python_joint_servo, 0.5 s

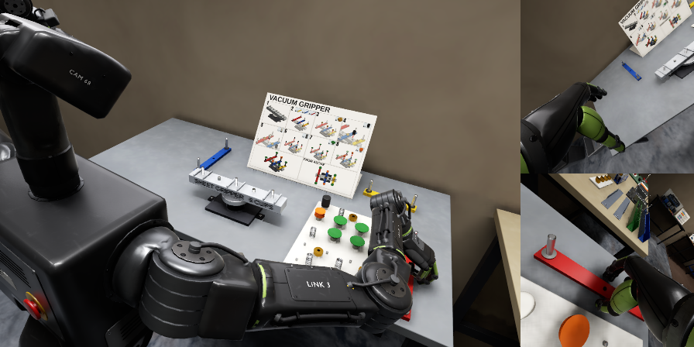R joints 65 45 -64 63 34 -93 96, 575 -485 7, 0 0 -100, 12 -99 0, 46, tips 16 16 125, 24 78 125, 6 77 125, -10 40 66, -21 39 60. L joints 125 84 -68 108 96 -109 25, 331 420 378, 0 0 -100, -100 0 0, 96, tips 15 12 123, 21 -106 124, 4 -106 125, -13 -107 122, -28 -104 102. Torso joints 405. Base. Camera -152 -434 660, 73 43 -53, 54 -84 6
right.servo_j([1.135, 0.793, -1.108, 1.094, 0.597, -1.625, 1.668])
right.gripper.move(0.046)
right.move_thumb(0.016, 0.016, 0.125)
right.move_index(0.024, 0.078, 0.125)
right.move_middle(0.006, 0.077, 0.125)
right.move_ring(-0.010, 0.040, 0.066)
right.move_little(-0.021, 0.039, 0.060)
left.servo_j([2.187, 1.469, -1.192, 1.885, 1.680, -1.905, 0.435])
left.gripper.move(0.096)
left.move_thumb(0.015, 0.012, 0.123)
left.move_index(0.021, -0.106, 0.124)
left.move_middle(0.004, -0.106, 0.125)
left.move_ring(-0.013, -0.107, 0.122)
left.move_little(-0.028, -0.104, 0.102)
torso.move(0.405)
base.move(0.000, 0.000, 0.000)

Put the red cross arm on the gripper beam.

right.servo_j([1.135, 0.795, -1.108, 1.095, 0.597, -1.625, 1.667])
right.gripper.move(0.024)
right.move_thumb(0.016, 0.033, 0.122)
right.move_index(0.023, 0.067, 0.124)
right.move_middle(0.006, 0.068, 0.124)
right.move_ring(-0.010, 0.040, 0.064)
right.move_little(-0.021, 0.039, 0.058)
